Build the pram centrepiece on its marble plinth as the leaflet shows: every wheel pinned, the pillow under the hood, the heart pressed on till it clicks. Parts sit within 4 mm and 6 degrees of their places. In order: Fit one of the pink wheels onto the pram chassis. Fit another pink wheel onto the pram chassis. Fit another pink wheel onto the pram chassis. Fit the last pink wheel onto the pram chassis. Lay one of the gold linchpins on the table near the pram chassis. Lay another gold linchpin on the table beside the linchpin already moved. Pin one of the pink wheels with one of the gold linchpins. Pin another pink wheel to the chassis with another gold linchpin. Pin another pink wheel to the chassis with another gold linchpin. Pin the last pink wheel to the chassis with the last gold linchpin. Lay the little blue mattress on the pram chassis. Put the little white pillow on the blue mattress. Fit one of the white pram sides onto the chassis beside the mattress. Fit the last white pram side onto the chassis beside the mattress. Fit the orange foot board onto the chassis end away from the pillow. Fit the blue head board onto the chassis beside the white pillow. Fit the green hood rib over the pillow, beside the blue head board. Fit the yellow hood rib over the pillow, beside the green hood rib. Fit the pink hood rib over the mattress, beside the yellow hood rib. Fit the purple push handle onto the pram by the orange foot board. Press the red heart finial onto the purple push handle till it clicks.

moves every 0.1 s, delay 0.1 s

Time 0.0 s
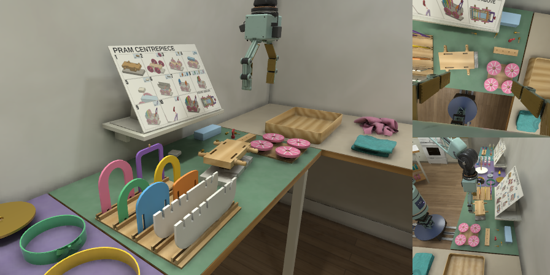C521 R548542505500600500561500579176e611396426

hold
R500497500
R500491500e500491500
R500483500e500482500
R500478500e500477501
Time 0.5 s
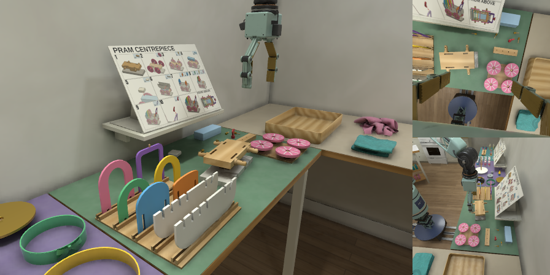C521 R548539505500600500561500579176e611395426

R500482500e499481501
R500489500e499488501
hold
hold
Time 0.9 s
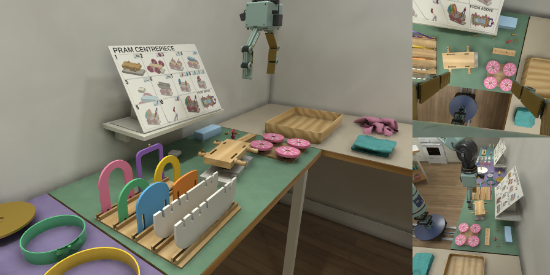C521 R548532505500600500561500579176e611386426

hold
hold
hold
B504500500
B516500500
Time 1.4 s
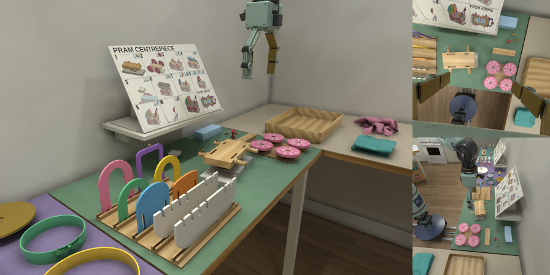C521 R548533505500600500561500579176e611386426

B530500500
B539500499
B538500499
B527500500
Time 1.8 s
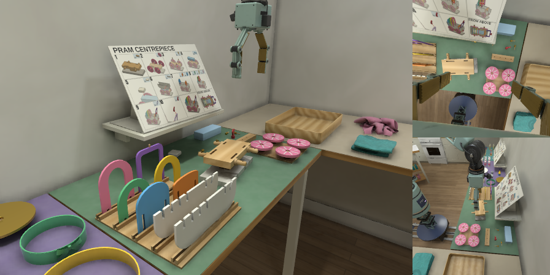C521 R538533513500600500561500579176e603386433

hold
hold
hold
hold
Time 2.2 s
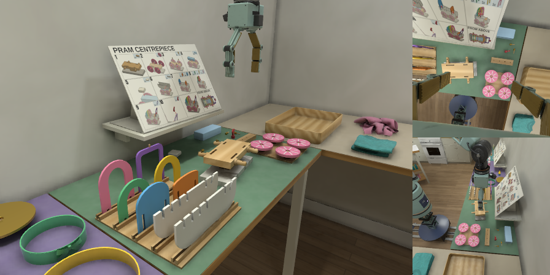C521 R535532516500600500561500579176e597387437

R500501500
hold
hold
R498506499500502500500
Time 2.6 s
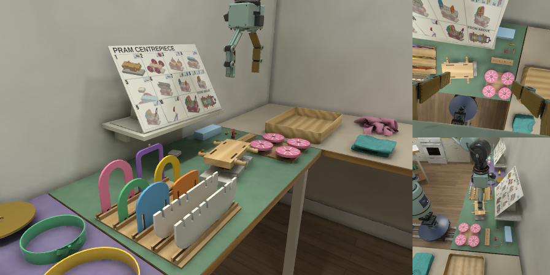C521 R535533516500600500561500579176e597386437

R494515497501505501500
R489530494502510502500
R485541491503513503500
R482549489504516504500
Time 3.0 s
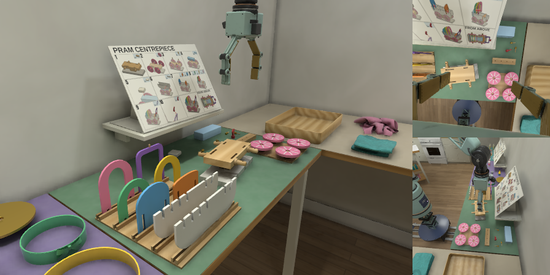C521 R532541514499600502569500573176e595388438

R480551488504517505500
R483545490504515505500
R487535492503512504500
R491523494503508503500
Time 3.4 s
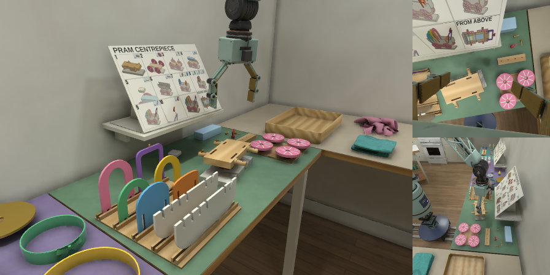C521 R524562510495600507584500555176e587395440

R495514496502504503500
R498506499501502502500
hold
hold
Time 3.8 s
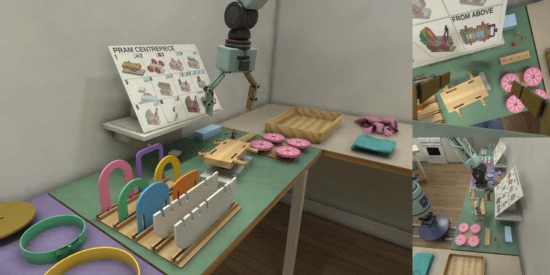C521 R522567509493599510587502549176e584398441

hold
hold
R505503501497501499460
R512506503493502497460
R523513507487503495460
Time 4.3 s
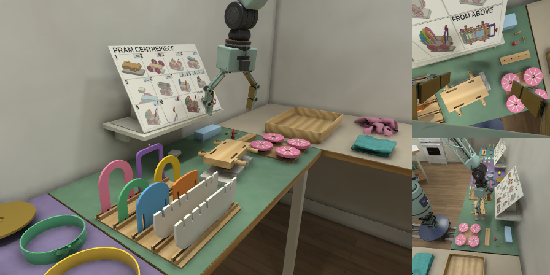C521 R522567509493599509587502549176e584398441

R532516510481505494460
R540520512476507492463
R543522513474507491500
R542523512474507491500
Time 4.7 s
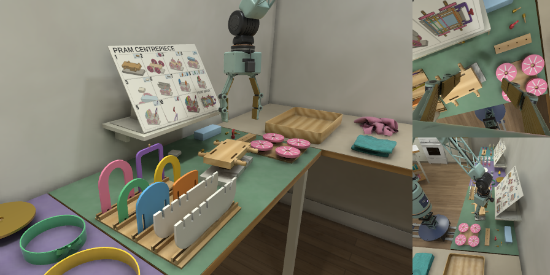C521 R536573512502599485591505542120e586409456

R542522512474507491500
R540520511476507491500
R538520511477507492500
R536519510478506492500
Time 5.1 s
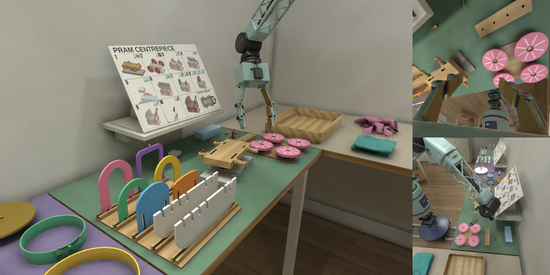C521 R553582517509587451595507530112e591434479

R535519510478505492500
R534518509479505492500
R533516508480505493500
R530515507481505493500
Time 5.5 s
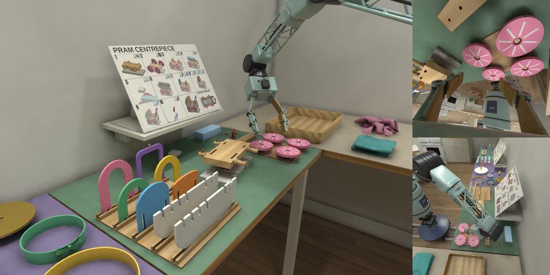C521 R567589521512568427598504520112e598463495

R525514503484504494500
R519514497488503496500
R512511492493501497500
R506508490496500498500
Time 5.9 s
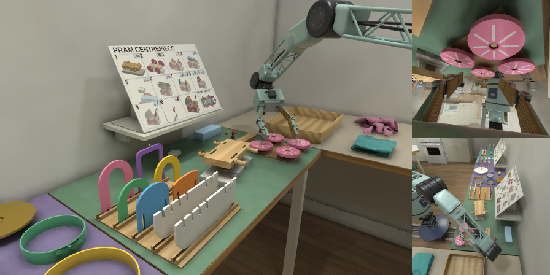C521 R577594523511551415599501514112e605486504

R502504492
hold
hold
hold
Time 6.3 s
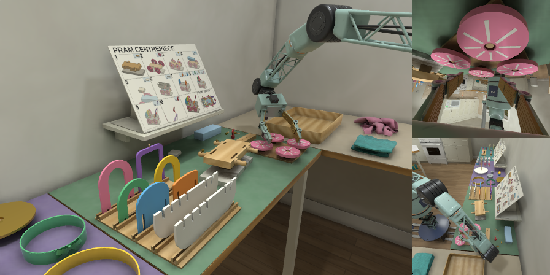C521 R580597520511547412599500513112e605488504

hold
R500502498
R500503495
R501505490
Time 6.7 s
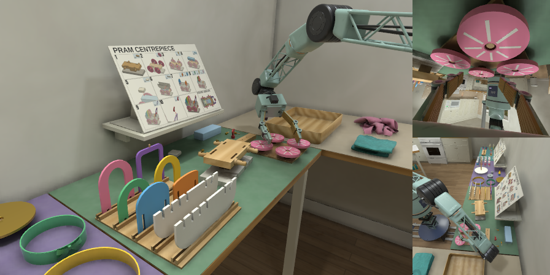C521 R580597519512547412599500513112e605488504

R502507487501500501500
R502508486
R502507487
R501506487
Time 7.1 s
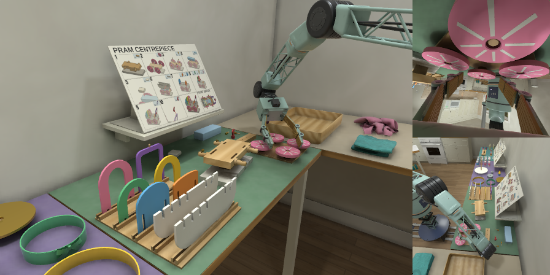C521 R580600514511547412599501513112e604485504

R501506488
R501505490
R501504494
R501502497
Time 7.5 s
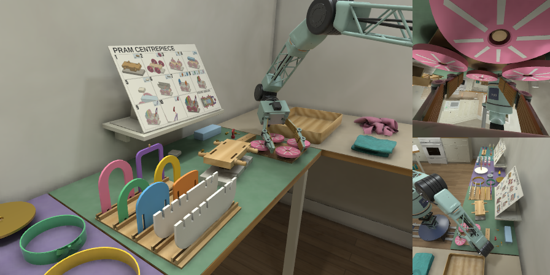C521 R581603509511547413599500513112e604482503

hold
hold
R500500500500500500474
hold
hold
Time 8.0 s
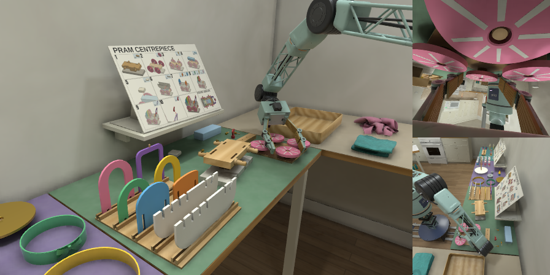C521 R581603508511547413599500513112e604482503

hold
hold
hold
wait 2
R500493500
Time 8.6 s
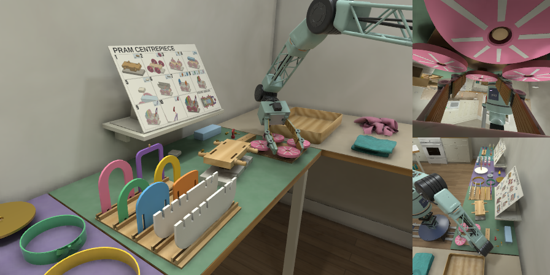C521 R581603508511547413599500513095e603482503

R499487500
R496486501501501503500
R492488501501501507500
R486489502503502514500
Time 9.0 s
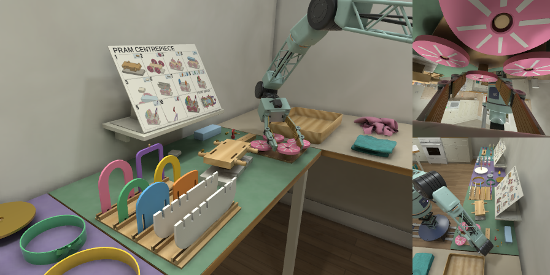C521 R580599508510548413599502512095e604478502

R479487502505503519500
R474485503507504523500
R470484504509504526500
R469482505510505527500
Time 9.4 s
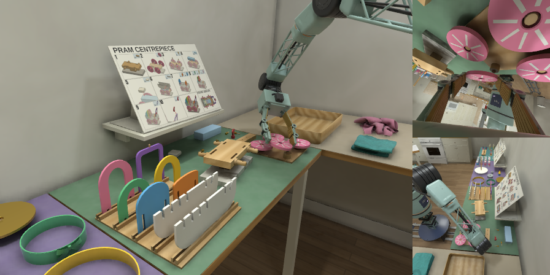C521 R572594509496554416596525511095e607467500

R468481505511505526500
R466481506513505525500
R465481506515505525500
R465483506517505524500
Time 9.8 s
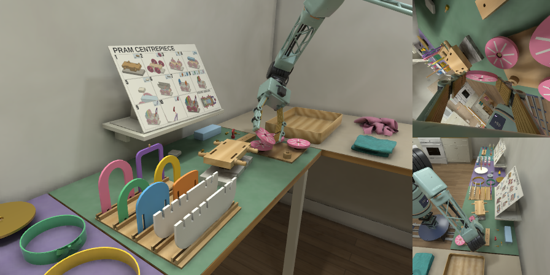C521 R558587511471560426581557514095e611451497

R465485507518505523500
R464489509520504520500
R464493511522504518500
R464498512524504516500
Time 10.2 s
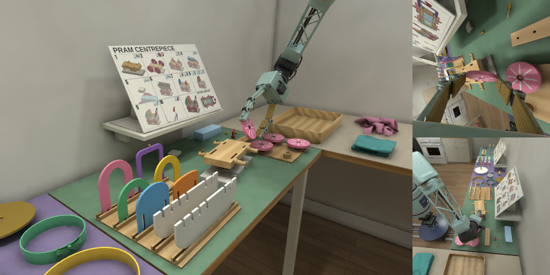C521 R543581514448564443560575528095e613437490

R465502514526503513500
R468505515526502509500
R470507514525501506500
R472509510522500503500
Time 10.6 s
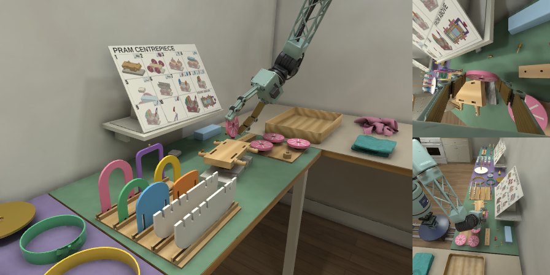C521 R529581520434568467547571553095e610428484

R474510503518499501500
R471515489513498500500
R469520477508496499500
R470522472504496499500
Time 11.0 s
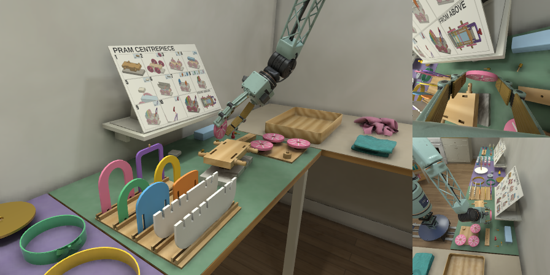C521 R517586521433572483543557570095e602425478

R476519472500496499500
R487514475499497499500
R497509480499497499500
R504505486499498500500
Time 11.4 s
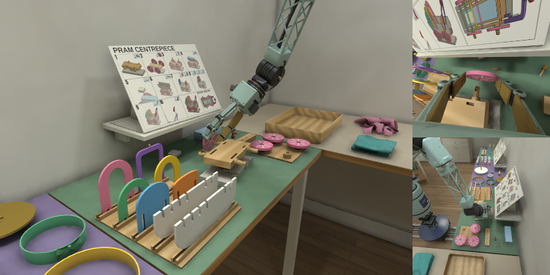C521 R507594510435574481540554574095e591429475

R507502492
R506500496
hold
R500500500
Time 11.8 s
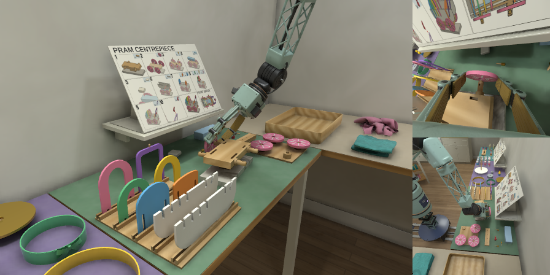C521 R509595505435574480539554574095e591428475

hold
hold
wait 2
R502500499499499499500
R503500499
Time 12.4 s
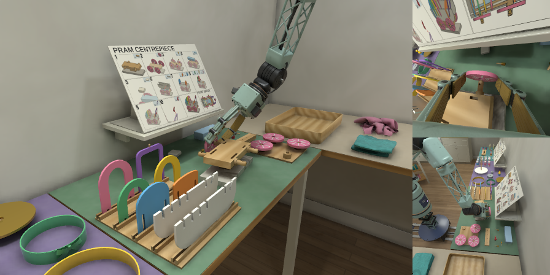C521 R509595505436574480539554574095e591428475

R504499498
R505499497
R506500497
R505500498
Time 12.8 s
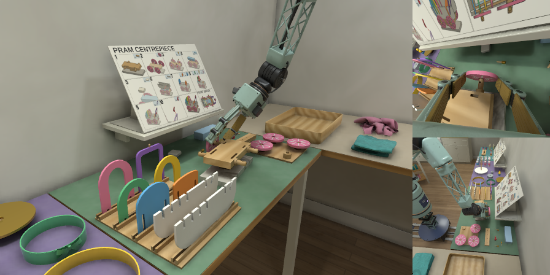C521 R510595504436574479539555574095e592428475

R505500498
R505500497
R505500497
R505500497
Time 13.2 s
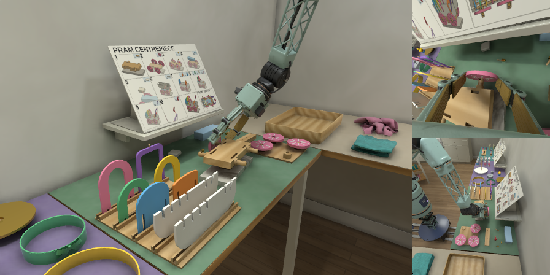C521 R512595504436574479539555574095e593427475

R505501497
R505501497
R505501497
R505500497
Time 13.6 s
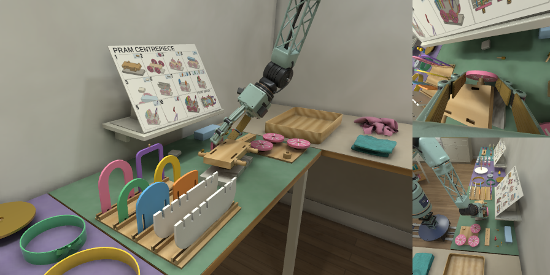C521 R515595502436574479539555574095e594426475

R505500497
R504500498
R502501499
hold
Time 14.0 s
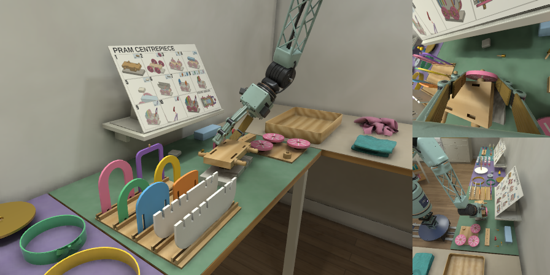C521 R517595501436574479539555574095e595426475

hold
R500500500500500500514
R500500500500500500510
hold
hold
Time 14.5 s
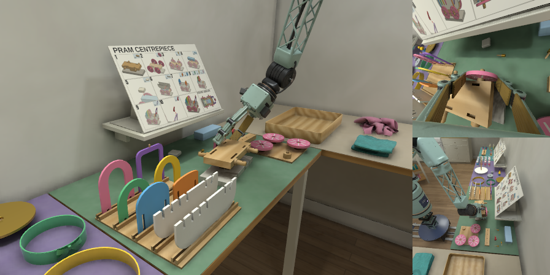C521 R517595501436574479539555574099e595426476

hold
hold
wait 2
R504495501
R509490503500500500507
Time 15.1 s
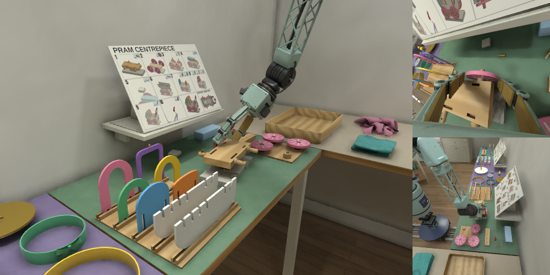C521 R517595501436574478539555574105e595426475

R515487506501499500500
R519488510502497500500
R525492517505492500500
R532498524508488500500
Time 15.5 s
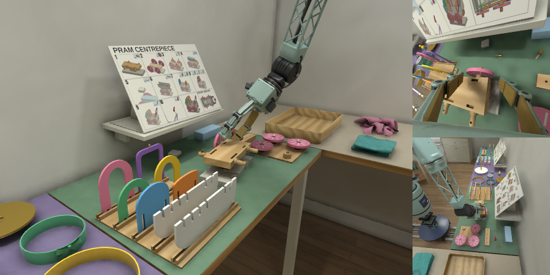C521 R524590505437575479536553577112e600422475

R540502533511483500500
R548502539513480500500
R553502543515479500500
R553502542515479500500
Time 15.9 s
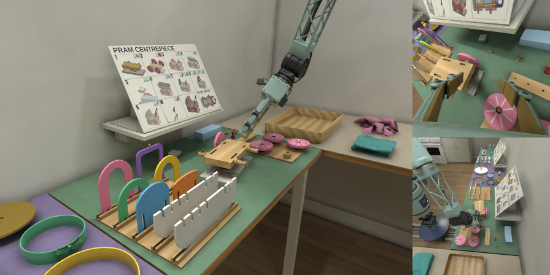C521 R542590519442578476514538591112e611423481

R553502543516479500500
R552502542515480499500
R549502540515481499500
R545502537514482499500
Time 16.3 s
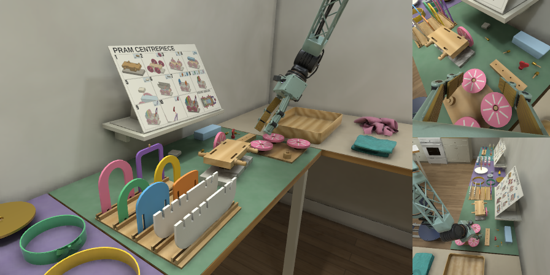C521 R564591536448582477485517597112e625425488

R538502530512485499500
R529502524509489499500
R517505515507492499500
R508508510505495499500
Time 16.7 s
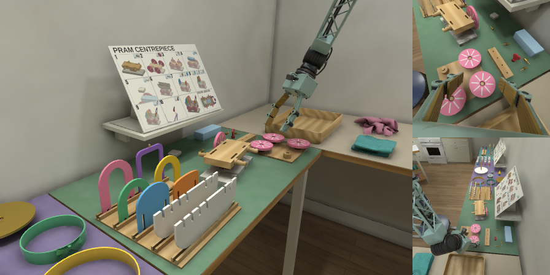C521 R579592548452585479465503594112e634428491

R501511503
R497510500
R497506499501500499500
hold
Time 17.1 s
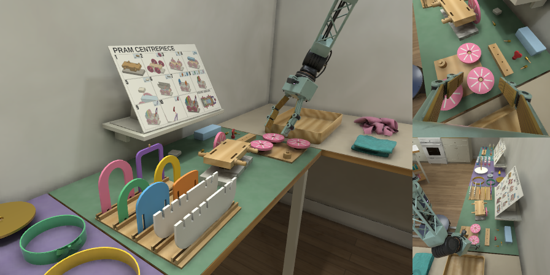C521 R580596549453586480462500592112e635431493

R500500500
hold
hold
hold
R499502499
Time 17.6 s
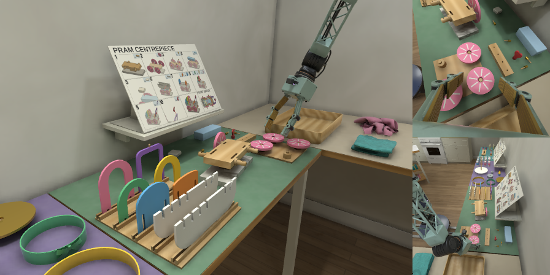C521 R580596549454587481461500592112e634430493

R498504499
R496508498
R494510497
R493511497
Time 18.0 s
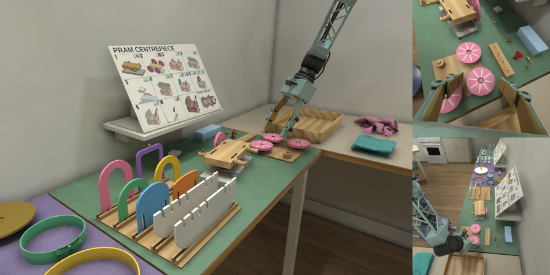C521 R579598548454587481461500592112e633431493

R494510498
R495508498
R497506498
R498503499
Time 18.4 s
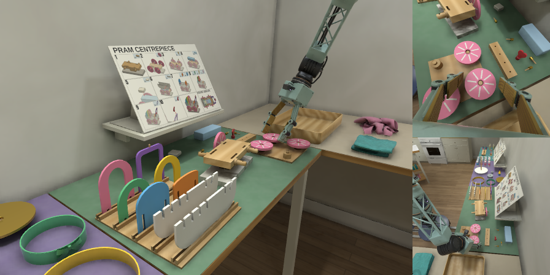C521 R576602547454587481461500592112e631434494

hold
R500500500
R500500500500501500474
hold
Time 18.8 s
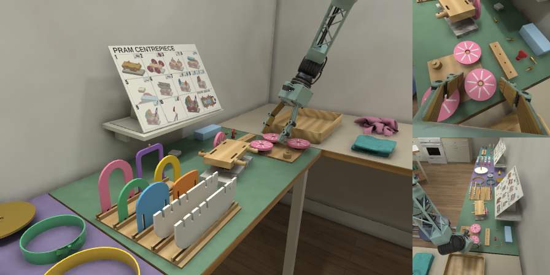C521 R576602547454587481462500592112e631435495

hold
hold
hold
hold
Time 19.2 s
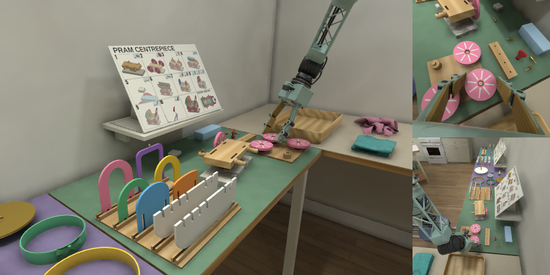C521 R576602547454587481462500593095e631435495

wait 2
R500494500
R500488500
R501486499499503500500
R500488497496506501500
R499490495492511502500
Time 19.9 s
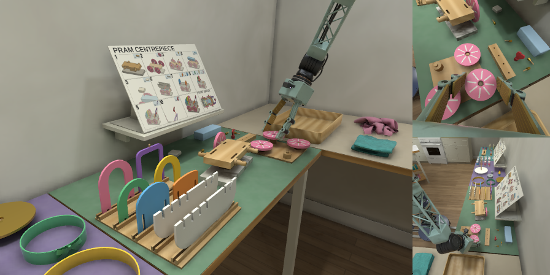C521 R576599547453587482464500593095e631432493

R499490493489516502500
R499489492487520503500
R499488491485521504500
R499487491484522504500
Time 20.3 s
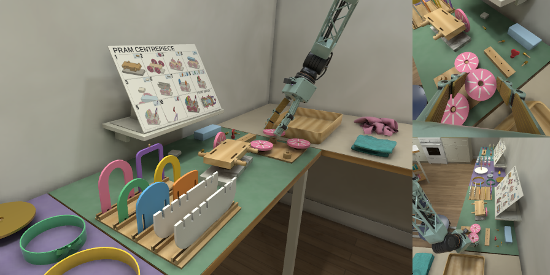C521 R575594544447583481485513598095e634429492

R499488490483521504500
R499488490483521504500
R499489490482521504500
R498490489482520504500
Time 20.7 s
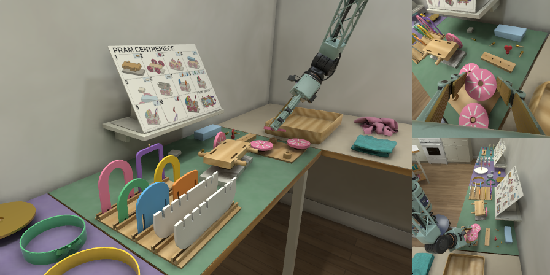C521 R575589540437576482516536592095e639427492

R498492489481520504500
R497494488481519504500
R498495488481519504500
R498496487480518504500
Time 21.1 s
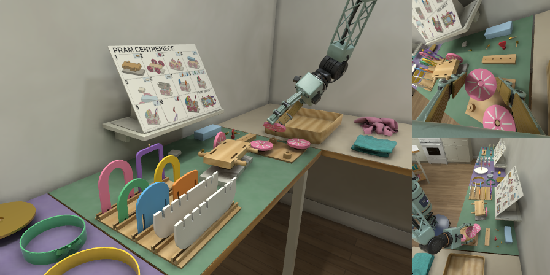C521 R574586535428567483539559571095e643426492

R498497486480518504500
R497499485479517504500
R496500485479517504500
R496501485479517504500
